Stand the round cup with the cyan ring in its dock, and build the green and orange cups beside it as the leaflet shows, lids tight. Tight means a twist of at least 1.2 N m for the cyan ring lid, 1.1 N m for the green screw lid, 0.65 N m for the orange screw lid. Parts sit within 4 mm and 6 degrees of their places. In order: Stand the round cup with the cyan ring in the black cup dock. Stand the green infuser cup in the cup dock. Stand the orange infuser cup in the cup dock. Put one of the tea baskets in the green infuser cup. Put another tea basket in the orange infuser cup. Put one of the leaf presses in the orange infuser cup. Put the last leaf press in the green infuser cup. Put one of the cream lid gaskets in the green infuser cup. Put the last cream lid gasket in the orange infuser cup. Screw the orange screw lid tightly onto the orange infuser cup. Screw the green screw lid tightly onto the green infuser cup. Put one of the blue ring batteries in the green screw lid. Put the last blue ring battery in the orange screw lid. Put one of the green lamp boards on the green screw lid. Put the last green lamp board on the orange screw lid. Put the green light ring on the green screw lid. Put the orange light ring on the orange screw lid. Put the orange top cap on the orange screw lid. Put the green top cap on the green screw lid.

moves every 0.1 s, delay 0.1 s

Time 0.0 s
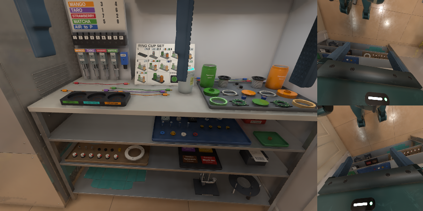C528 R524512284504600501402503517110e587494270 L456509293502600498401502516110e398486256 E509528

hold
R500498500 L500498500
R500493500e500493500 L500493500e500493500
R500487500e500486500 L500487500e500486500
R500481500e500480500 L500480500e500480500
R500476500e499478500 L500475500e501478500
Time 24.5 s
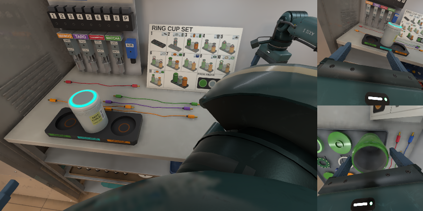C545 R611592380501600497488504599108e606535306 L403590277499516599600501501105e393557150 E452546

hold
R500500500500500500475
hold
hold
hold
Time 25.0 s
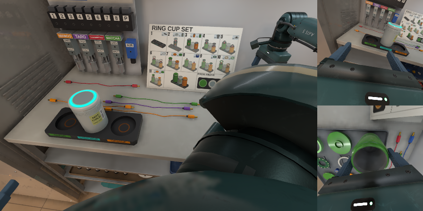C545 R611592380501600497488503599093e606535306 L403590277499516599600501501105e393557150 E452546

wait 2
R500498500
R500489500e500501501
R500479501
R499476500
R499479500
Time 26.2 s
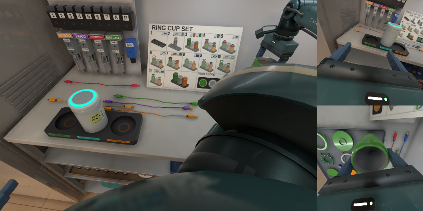C545 R611583380501600497488504599092e605533306 L403590277499516599600501501105e393556150 E452546

R475493462e514500464
R461492462e511499467
R448490468e507498476
R440489476e503499489
R437488485e498500507
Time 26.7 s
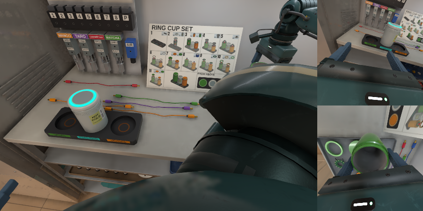C545 R595580364502600497488503599092e611532291 L403590277499516599600501501105e393556150 E452546

R435489491e495500518
R434489497e491501529
R433490502
R432491505
R432493505500499500500
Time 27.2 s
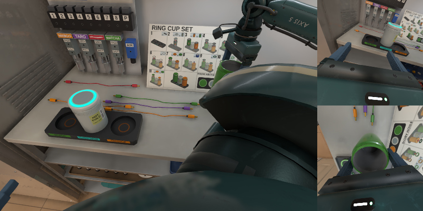C545 R562575360502600497488503599092e607532302 L403590277499516599600501501105e393557150 E452546

R433493505
R434494506
R434495507
R433497508
R434497507
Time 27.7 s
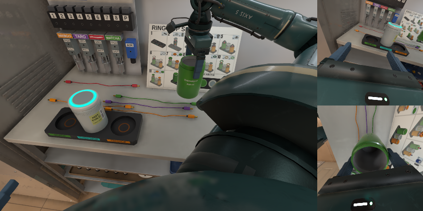C545 R527572363502600497488504599092e591535327 L403590277499516599600501501105e393557150 E452546

R435497505
R435497504e446507531
R435498504
R435497503
R434498501e440498515
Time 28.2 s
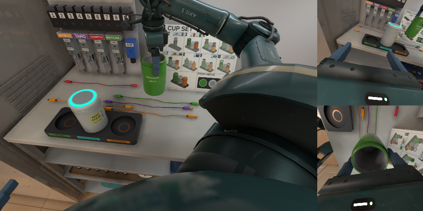C545 R493570366502600497488504599092e562540346 L403590277499516599600501501105e393556150 E452546

R434499501e441493510
R434501501e440493505
R435504499e440494498
R435505495
R436506491
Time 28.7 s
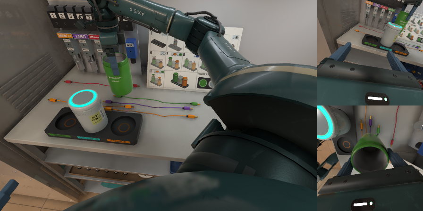C545 R455572366502600496488504599092e523537349 L403590277499516599600501501105e393557150 E452546

R436506487
R438508484
R440509480
R447511470
R456512461
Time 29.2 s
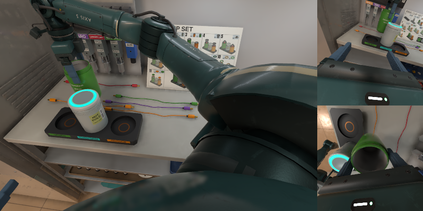C545 R426575359502600496488504599092e497536340 L403590277499516599600501501105e393556150 E452546

R471512458
R485511461
R495508470
R500505479
R502502489
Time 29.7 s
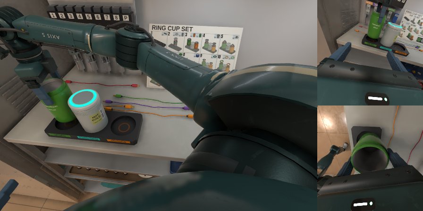C545 R412582340502600497488503599092e487539333 L403590277499516599600501501105e393556150 E452546

hold
hold
hold
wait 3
R500506500
R501512500
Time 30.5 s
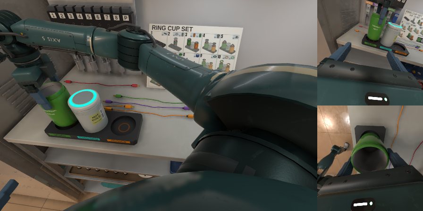C545 R412582337502600497488503599092e487539333 L403590277499516599600501501105e393557150 E452546

R502514500
R501511500
R501511500
R503513501
R503509501
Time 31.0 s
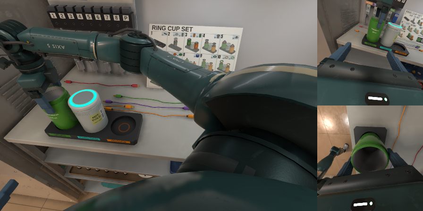C545 R412588337500600497487503599092e488542334 L403590277499516599600501501105e393557150 E452546

hold
hold
hold
R503504500500500499514
R503504500500500499510
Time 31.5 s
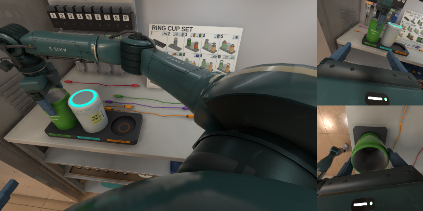C545 R412589337501600497487503599092e488543334 L403590277499516599600501501105e393557150 E452546

hold
hold
R500493500
R500481500
R500470500
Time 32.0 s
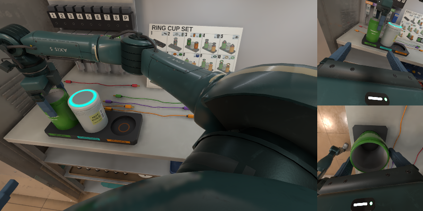C545 R413588337501600497488503599102e489543334 L403590277499516599600501501105e393557150 E452546

R501464499
R501466500
R500474500
R500484500
R500493500
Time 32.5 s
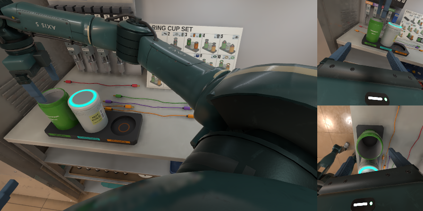C545 R413573337501600497488503599102e488535334 L403590277499516599600501501105e393557150 E452546

hold
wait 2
B496498500
B490493500
B482488501
B475483501
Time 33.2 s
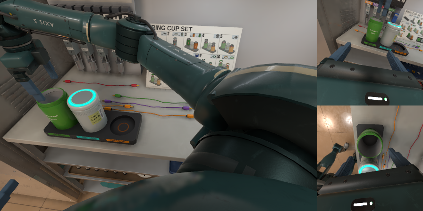C545 R413572337502600497488503599102e488534333 L403590277499516599600500501105e394557150 E452546

B469478501
B463474501
B458470502
B453467502
B450465502
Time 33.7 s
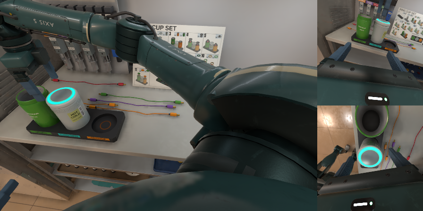C545 R413572337502600497488503599102e488534333 L403590277499516599600500501105e393557150 E452546

B448464502
B446462502
B445461502
B445462502
B446463502
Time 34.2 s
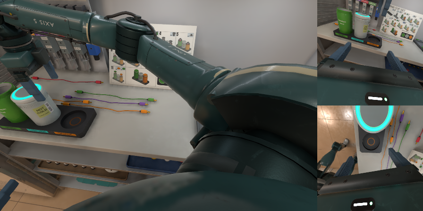C545 R413572337502600497488503599102e487534333 L403590277499516599600501501105e393557150 E452546

B448464502
B452466502
B456469502
B461472501
B467476501
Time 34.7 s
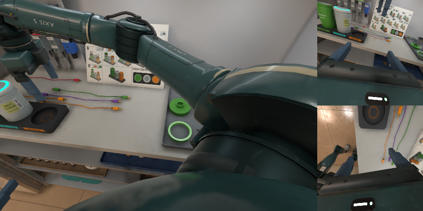C545 R413572337501600497487503599102e487534333 L403590277499516599600501501105e393557150 E452546

B473481501
B479486501
B486491501
hold
hold
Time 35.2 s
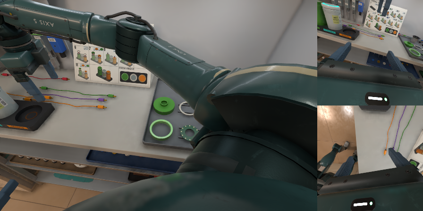C545 R413572337501600497487503599102e487534334 L403590277499516599600501501105e393557150 E452546

hold
hold
hold
hold
hold
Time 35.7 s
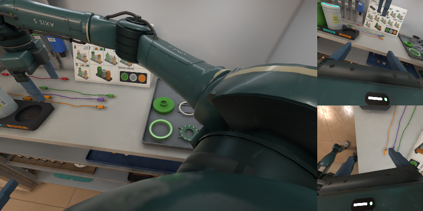C545 R413572337501600497488503599102e487534333 L403590277499516599600501501105e393557150 E452546

R513501503500500500506
R529502506500501500500
R547502510e546503529
R558501511500502500500e557499530
R564500512e564501527
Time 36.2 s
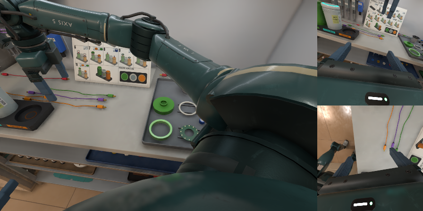C545 R424572339501600497488503599108e498535341 L403590277499516599600501501105e393556150 E452546

R566500513499502500500e565503521
R566500512499503499500
R567500512499503499500
R567500511499503499500
R567500512
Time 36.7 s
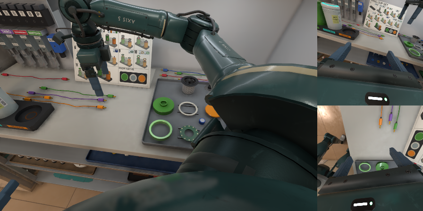C545 R457573345501600497493503600108e532537350 L403590277499516599600501501105e393557150 E452546

R566501513500503499500
R566502513500503499500
R566501512499503500500
R564499512499503500500
R564499512500504499500
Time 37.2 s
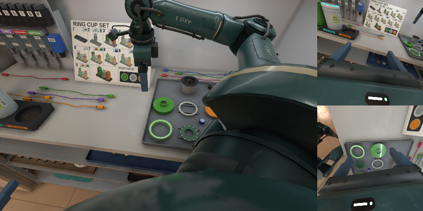C545 R495574352500600497498503600108e572538341 L403590277499516599600501501105e393557150 E452546

R564499512500504499500
R565499512500503500500
R565499512500503500500
R565499513500503499500e537500461
R564500514499503499500e529499463
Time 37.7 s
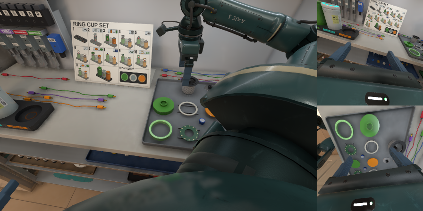C545 R529573358500600497504503600108e596536321 L403590277499516599600501501105e393557150 E452546

R565500514499504499500e525500465
R565499513500504499500
R565500513500503500500
R566503513500503499500
R565503514500503499500
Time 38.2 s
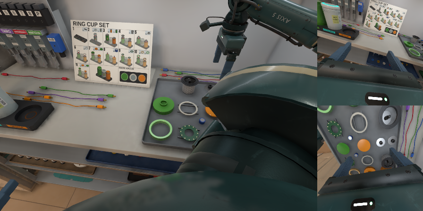C545 R560573365500600496510504599108e605535307 L403590277499516599600501501105e393557150 E452546

R566502514
R566501513501502500500
R566501512501503499500
R564503512
R561506512500502499500e497500508
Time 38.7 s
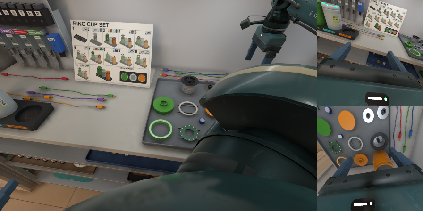C545 R594574371500600496514504599108e608533299 L403590277499516599600501501105e393557150 E452546

R554508511e496502511
R545507510e495503513
R532506508
R521506506
R510503504
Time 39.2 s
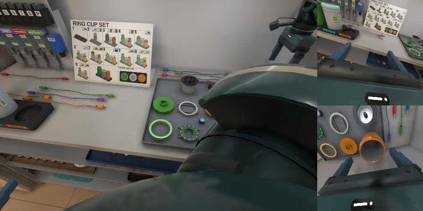C545 R620577376500600496516504599108e606533304 L403590277499516599600501501105e393556150 E452546

hold
hold
hold
hold
hold
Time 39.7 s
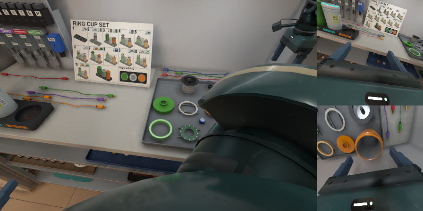C545 R623577377501600496516503599108e606533305 L403590277499516599600501501105e393556150 E452546

hold
R494508500
R489517501
R490525501
R496529501
R499527500
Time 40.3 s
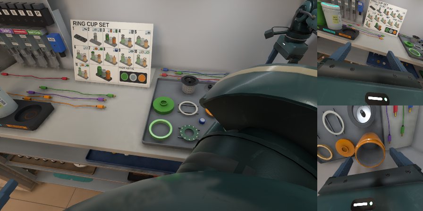C545 R620585377501600496516504599108e606534304 L403590277499516599600501501105e393556150 E452546

R500520500
R500510500
hold
R500500500
R500500500500500500475
hold
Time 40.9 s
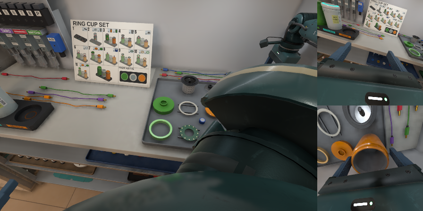C545 R620592377501600496516504599108e607536304 L403590277499516599600501501105e393556150 E452546

hold
hold
hold
hold
R500498500
R500487500
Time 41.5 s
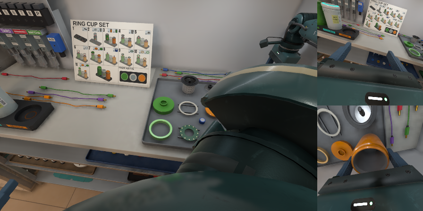C545 R620592377501600496516504599093e607536304 L403590277499516599600501501105e393556150 E452546

R500474500e500498502
R500463500
R499458501
R499457501
R499458501
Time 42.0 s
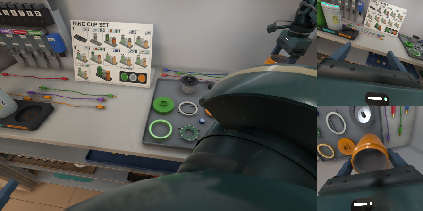C545 R620577377501600496516504599093e606533305 L403590277499516599600501501105e393557150 E452546

R500466499
R500476499e497487502
R500488500
R500495500
hold
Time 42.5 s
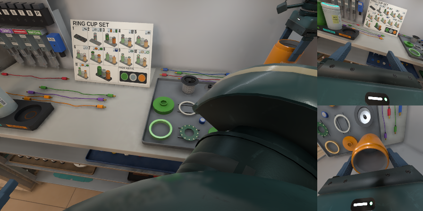C545 R620563377501600496516504599093e604527307 L403589277499516599600501501105e393556150 E452546

hold
B503502500
B512508500
B524516500
B536524500
B544529500
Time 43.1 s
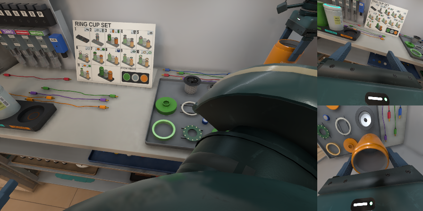C545 R619564377501600496516504599093e603527307 L403589277499516599600501501105e392556150 E452546

B547532500
B547531500
B542528500
B534523499
B523515499
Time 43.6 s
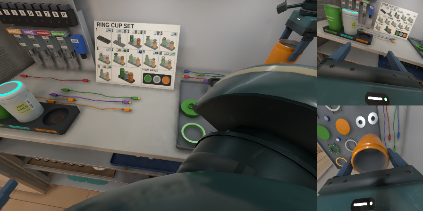C545 R620563377501600496516504599093e603527307 L403590277499516599600500501105e392556150 E452546

B511507500
hold
R502500500500500501500
hold
hold
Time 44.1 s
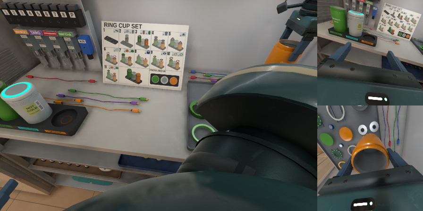C545 R620564377501600496516504599093e604527307 L403589277499516599600501501105e393556150 E452546

hold
hold
hold
R485500497e503495492
R469501494e505491486
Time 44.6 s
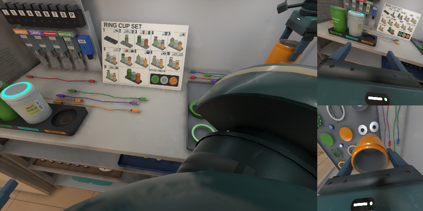C545 R619564377500600496516504599093e604527307 L403589277499516599600501501105e393556150 E452546

R453503491e506495484
R443504489
R436504489
R435504488
R434504488
